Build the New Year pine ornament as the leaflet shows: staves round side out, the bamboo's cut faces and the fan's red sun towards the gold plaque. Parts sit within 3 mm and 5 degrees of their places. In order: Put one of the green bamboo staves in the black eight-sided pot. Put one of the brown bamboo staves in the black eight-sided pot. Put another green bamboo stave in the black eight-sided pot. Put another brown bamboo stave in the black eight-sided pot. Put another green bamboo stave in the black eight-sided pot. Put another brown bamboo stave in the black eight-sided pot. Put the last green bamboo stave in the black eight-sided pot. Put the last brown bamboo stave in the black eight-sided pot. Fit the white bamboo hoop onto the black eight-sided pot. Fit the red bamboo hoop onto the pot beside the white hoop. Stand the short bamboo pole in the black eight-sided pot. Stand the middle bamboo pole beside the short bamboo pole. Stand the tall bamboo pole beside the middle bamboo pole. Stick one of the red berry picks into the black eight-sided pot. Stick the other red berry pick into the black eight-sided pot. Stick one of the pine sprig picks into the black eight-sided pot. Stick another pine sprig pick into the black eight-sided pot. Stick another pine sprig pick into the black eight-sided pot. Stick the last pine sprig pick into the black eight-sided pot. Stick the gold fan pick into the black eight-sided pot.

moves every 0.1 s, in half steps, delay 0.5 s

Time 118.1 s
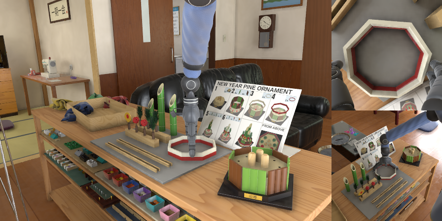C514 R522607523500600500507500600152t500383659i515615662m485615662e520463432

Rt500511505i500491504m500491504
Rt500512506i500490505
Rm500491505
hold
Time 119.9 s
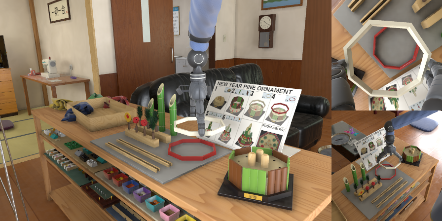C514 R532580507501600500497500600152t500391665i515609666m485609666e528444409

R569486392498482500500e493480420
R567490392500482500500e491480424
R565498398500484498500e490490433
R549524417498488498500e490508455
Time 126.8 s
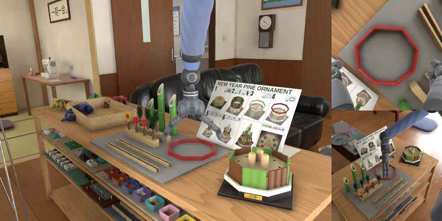C514 R522600523499600500400499507152t500383658i515616661m485616662e522447437

R498512500500500498500
R500528500
R500540500
R500542500
R496536498
R496522500
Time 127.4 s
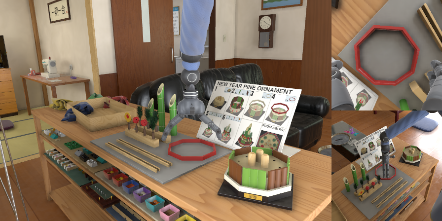C514 R522601523500600500400500507152t500383658i515616661m485616662e522448437

R498508500
hold
hold
Rt500503503i500495502m500497501
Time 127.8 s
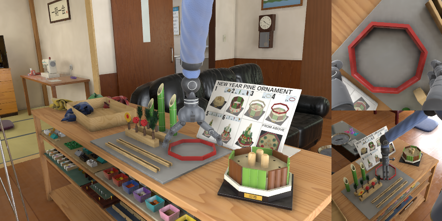C514 R522610523500600500400500507152t500383658i515616661m485616662e520454440

Rt500511510i500487509m500489508
Rt500511510m500489508
Rt500512510i500488509m500490507
Rt500503502i500498501m500495502
Rt500506503i500495502m500493503
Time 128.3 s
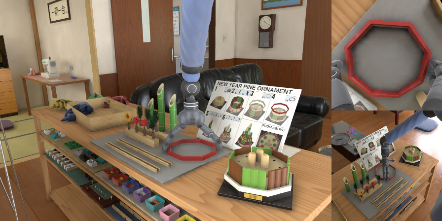C514 R522611523500600500400500507152t500384659i515615662m485616662e520455440

Rt500510505i500491504m500490505
Rt500513507i500489506m500488507
hold
Rm500488506
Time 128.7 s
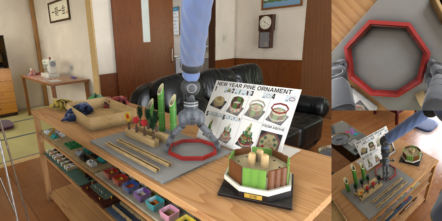C514 R522611523500600500400500507152t500390666i515609667m485609667e520455440

Ri500490505
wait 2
R498476500
R498450498
R500416498e520444472
R503398490500502500500e523434464
R521398464500506500500e527434439
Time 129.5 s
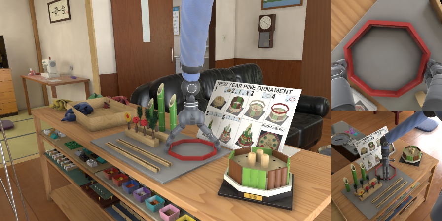C514 R522611523500600500400500507152t500390665i515608667m485608667e520455440

R538414434500510502500e527444417
R556442409498512502500e523460400
R567464396498514502500e519476396
R569478390498516500500e513484394
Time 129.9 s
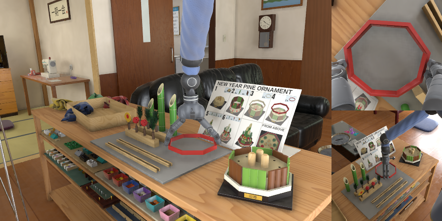C514 R523599522501600501400501507152t500390665i515608667m485608667e524445435

R571478389500516500500e509482395
R567478392500516500500e506486403
R567480390498516500500e502490405
R569478390498516500500e498490408
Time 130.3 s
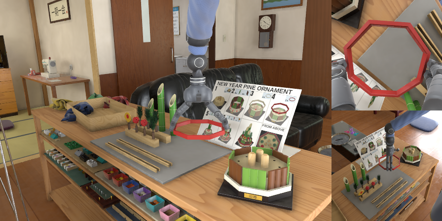C514 R530584510501600501401501513152t500390665i515608667m485608667e528436421

R571478389500516500500e494490406
R569482392500516500500e493490418
R563492398498514500500e490496431
R549518419498512498500e492510457
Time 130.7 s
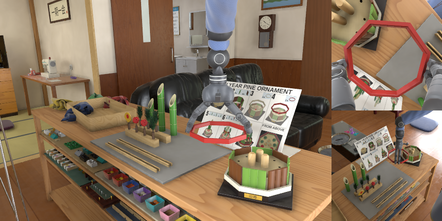C514 R545580487500600501403500524152t500390665i515608667m485608667e530432399

R533544443500508498500
R515550471500504498500
R505536490
R498516500
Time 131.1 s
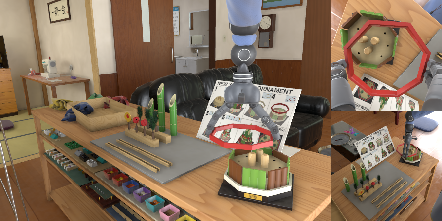C514 R562576462500600501407499536152t500390665i515608667m485608667e529429376

R496504500
hold
hold
hold
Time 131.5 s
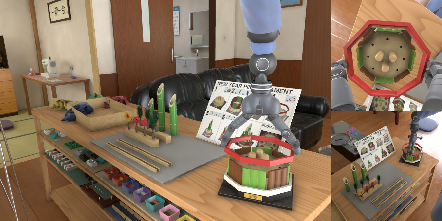C514 R569585451500600500409500541152t500390665i515608667m485608667e528433374

hold
R496496502
hold
hold
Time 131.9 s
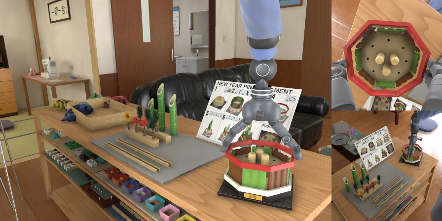C514 R569587451500600500409500541152t500390665i515608667m485608667e528434374

hold
Ri500490505m500490505
hold
hold
R496504498
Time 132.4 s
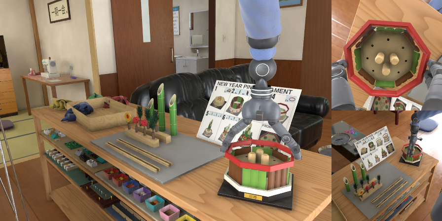C514 R569587451501600500409500541152t500390665i515608667m485608667e528434375

R496512498498502500500
R496518498
R498518500
R496524500
R496530500
R496528500
R498522498
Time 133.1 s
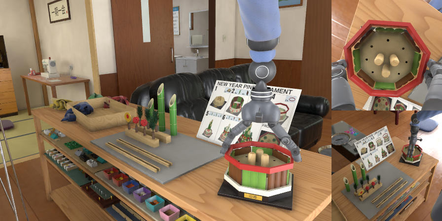C514 R569589451500600499409500542152t500390665i515608667m485608667e528435376

hold
R498502500
hold
hold
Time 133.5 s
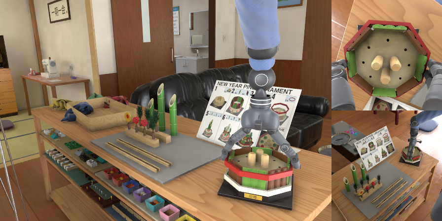C514 R569595451500600499409500542152t500390665i515608667m485608667e528439378

Rt500509505i500492504m500492504
Rt500503502i500497502m500498502
Rt500499499i500501499m500501499
R496496500t500498498i500502498m500502498
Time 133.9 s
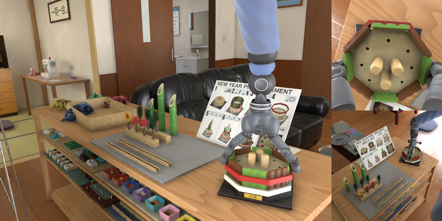C514 R569597451500600499409501542152t500390665i515608667m485608667e528440379

Rt500497497i500503497m500503497
Rt500495495i500505496m500505496
Rt500493494i500507496m500507496
Rt500495496
Rt500498498
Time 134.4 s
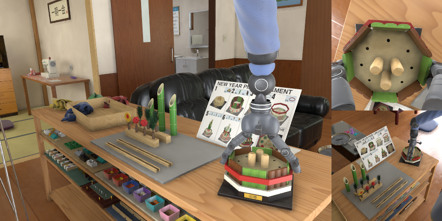C514 R569597451500600499409501542152t500389664i515609666m485609666e528440379

hold
hold
hold
R498474500e499486494
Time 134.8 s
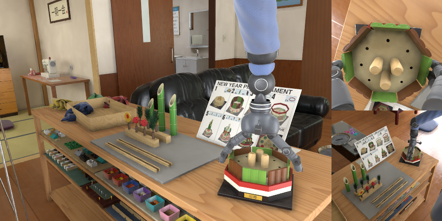C514 R569597451500600499409501542152t500384659i515614662m485615662e528440379

R496446500e501470486
R496412504
R491396511500498500500t500504504i500495503m500496502
R477394536500496500500t500512510i500487509m500488508
R459406564498494502500t500512510m500488508e506458522
R444430593498492502500t500513510i500490507m500490507
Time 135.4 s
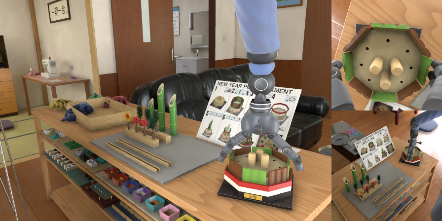C514 R569594451501600500409501542152t500383658i515616661m485617661e528436377

R435454610498490502500t500512508i500487508m500488508
R432470614498490502500t500512508i500487508m500487508
R430474615500490500500t500512506i500488507m500487508
R430474615500490500500t500511504i500489504m500488505
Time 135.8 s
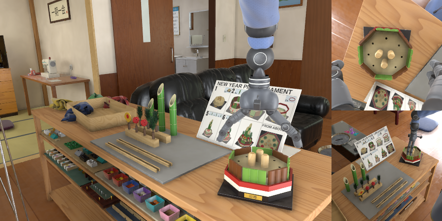C514 R566574456501600500408501540152t500389664i515609666m485610665e528426374

R432472612500490500500t500509501i500489502m500488502
R432470614500490500500i500488501m500489501e500486596
R430472613500490500500i500488500m500489500e497484599
R430472615500490502500t500504500i500489500m500489500e493488599
